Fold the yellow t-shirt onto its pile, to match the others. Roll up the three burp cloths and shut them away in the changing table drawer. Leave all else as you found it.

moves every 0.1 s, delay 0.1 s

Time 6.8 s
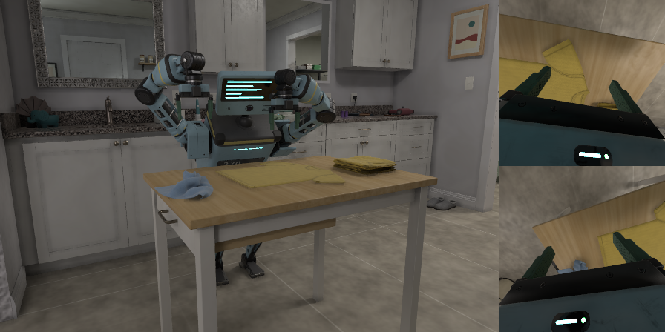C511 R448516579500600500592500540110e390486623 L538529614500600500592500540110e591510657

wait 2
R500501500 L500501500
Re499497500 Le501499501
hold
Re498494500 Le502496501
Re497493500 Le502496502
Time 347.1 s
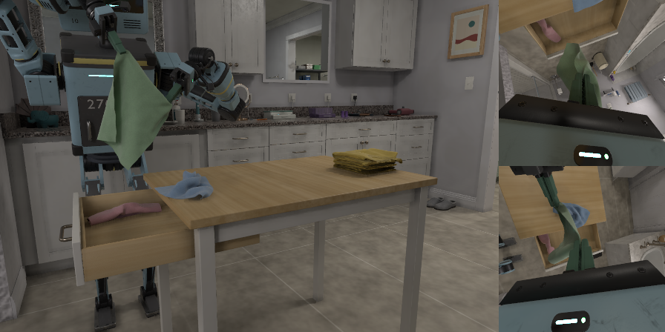C511 R407463513550583474541451423002e304409526 L432501526452570447520450416003e480506615

R503497501493502503500e508497505 L494511496500500499515
L498507498
R500498500 L500504500500500500525
L501501501
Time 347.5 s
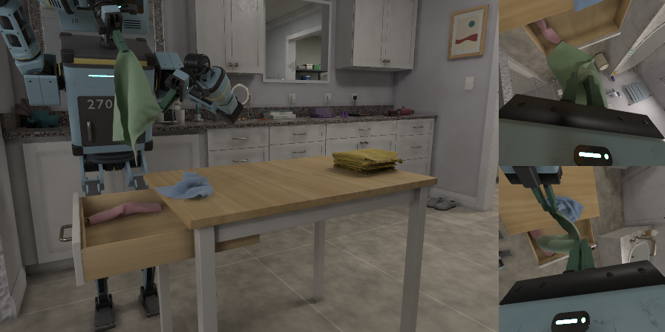C511 R408462513546582466540447426002e306408527 L430506525453571447519450416024e479508614

L502500501500500500505
L507499503
L513498507
L521496511
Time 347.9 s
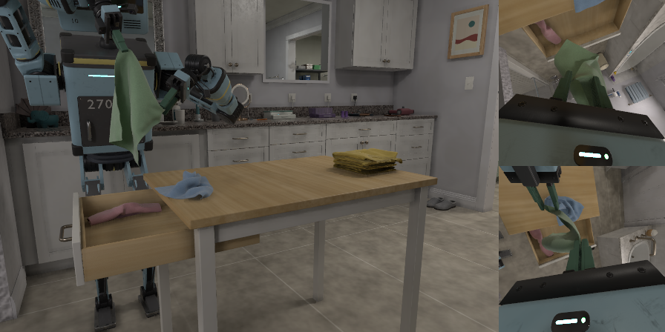C511 R408462513546582466540447426002e306408527 L432506526453571447519450416036e480508617

L527495514
L530494516500500500505
L530494516500500500503
L526495514
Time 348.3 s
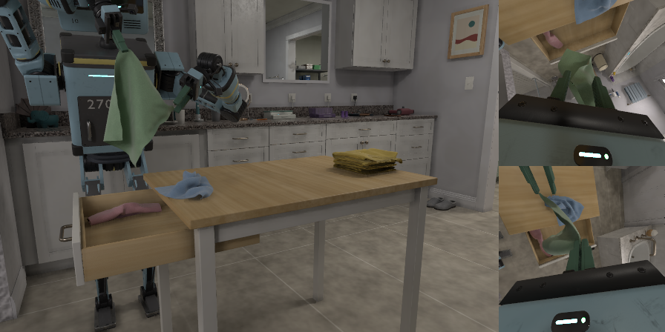C511 R408462513546582466540447426002e306408527 L444503532453570447520450416041e484505626

L519497510
L510498505
hold
L500500500
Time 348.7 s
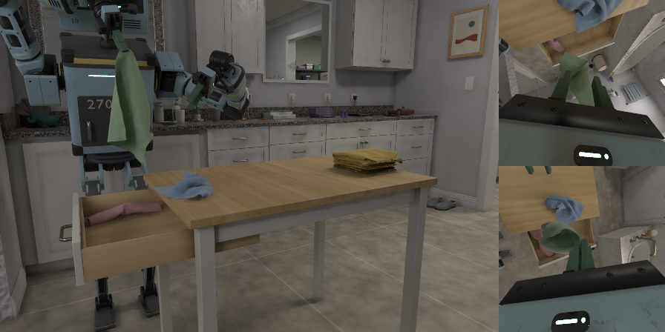C511 R408462513546582466540447426002e306408527 L451502536453570447520450416039e485504630

hold
hold
hold
hold
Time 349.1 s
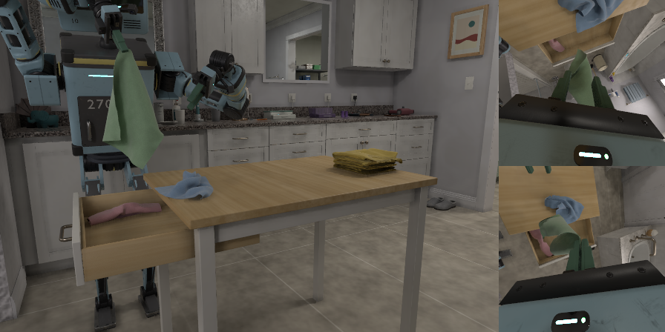C511 R408462513546582466540447426002e306408527 L451502536453571447520450416039e485504630

hold
hold
hold
hold
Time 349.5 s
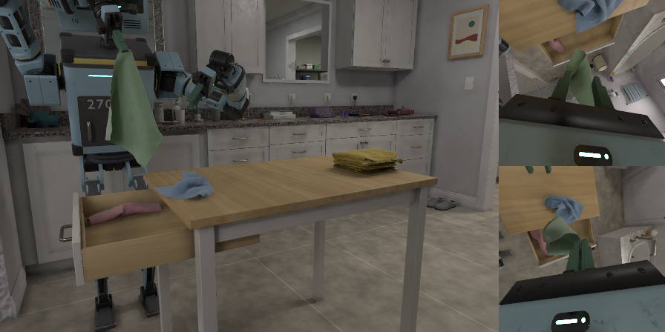C511 R408462513546582466540447426002e306408527 L451502536453571447520450416039e485504630

hold
hold
hold
hold
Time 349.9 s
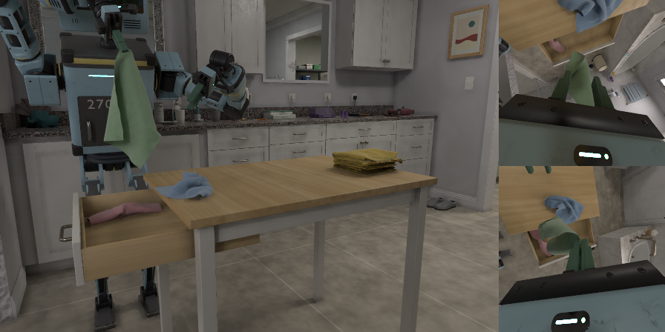C511 R408462513546582466540447426002e306408527 L451502536453571447520450416039e485504630

hold
hold
hold
hold
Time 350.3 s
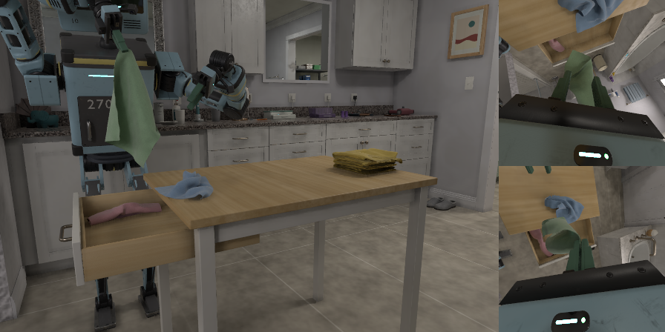C511 R408462513546582466540447426002e306408527 L451502536453571447520450416039e485504630

hold
hold
hold
hold
